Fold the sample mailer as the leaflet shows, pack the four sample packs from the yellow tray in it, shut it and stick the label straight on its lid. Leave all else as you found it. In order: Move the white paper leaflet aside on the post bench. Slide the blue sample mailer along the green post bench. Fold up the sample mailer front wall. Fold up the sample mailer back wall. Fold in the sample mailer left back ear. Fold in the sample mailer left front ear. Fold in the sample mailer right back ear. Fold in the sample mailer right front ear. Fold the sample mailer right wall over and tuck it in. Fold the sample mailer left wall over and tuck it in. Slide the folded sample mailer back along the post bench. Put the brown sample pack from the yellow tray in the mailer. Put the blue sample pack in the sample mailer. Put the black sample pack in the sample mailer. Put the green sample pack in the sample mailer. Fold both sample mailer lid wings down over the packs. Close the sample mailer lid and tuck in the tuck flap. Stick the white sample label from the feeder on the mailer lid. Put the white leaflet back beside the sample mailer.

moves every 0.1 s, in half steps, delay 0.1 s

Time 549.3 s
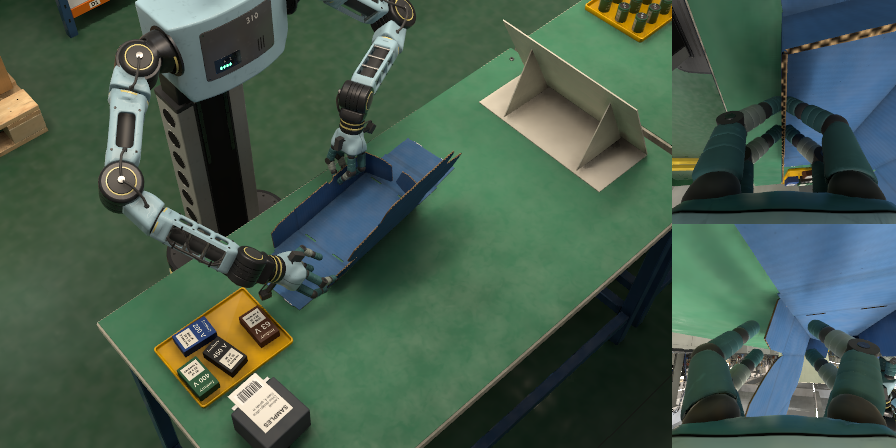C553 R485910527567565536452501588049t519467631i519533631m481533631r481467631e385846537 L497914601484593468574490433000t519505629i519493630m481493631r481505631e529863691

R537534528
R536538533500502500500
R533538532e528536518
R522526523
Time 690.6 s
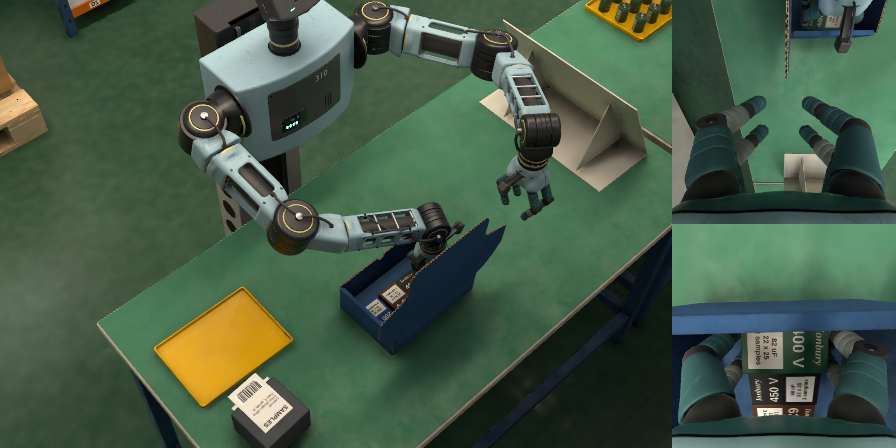C553 R550920533512599510567500425076t518454631i519547632m481547631r481455631e471848512 L592862539502600501434500575036t519526631i519474631m481474631r481526631e579824612

Rt500521499m500465496
R498500501503500495500t500520499i500466496m500466496r500534495
R498498501503500495500
R499498498503500495500
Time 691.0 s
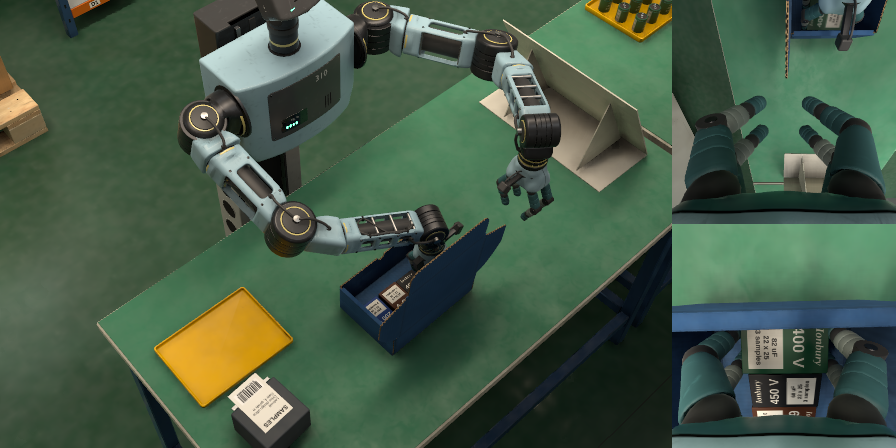C553 R550920533515598512567499425076t518454631i519547632m481547631r481455631e470848511 L592862539502600501434500575036t519526631i519474631m481474631r481526631e579824612

R499498498505500496500t500519499i500467496m500467496r500533495
hold
R498500501503500497500
hold
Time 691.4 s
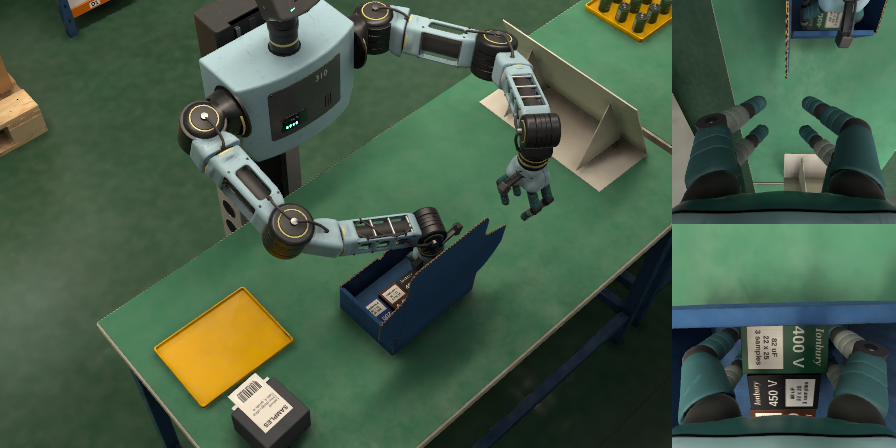C553 R551920533516598514567500425076t518454631i519547632m481547631r481455631e469849510 L592862539502600501434500575036t519526631i519474631m481474631r481526631e579824612

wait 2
Rt500514500i500475499m500475499r500525498
Rt500505500i500492500m500492500r500508500
Rt500499500i500501500m500501500r500499500
Rt500497500i500503500m500503500r500497500
Rt500495500i500505500m500505500r500495500
Rt500490500i500509500m500508500r500490500
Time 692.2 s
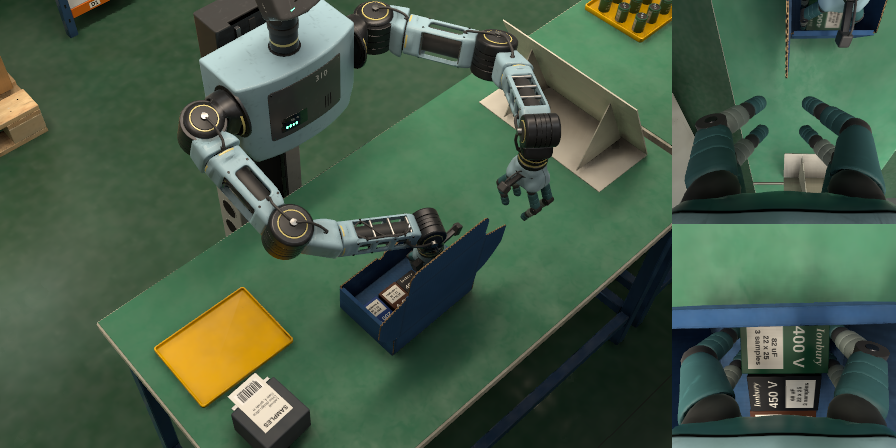C553 R551921533517597515567500425082t518452631i519550632m481550631r481452631e469849510 L592862539502600501434500575036t519526631i519474631m481474631r481526631e579824612

Rt500492500
Rt500495500i500504500m500504500r500495500
Rt500499500m500501500
hold
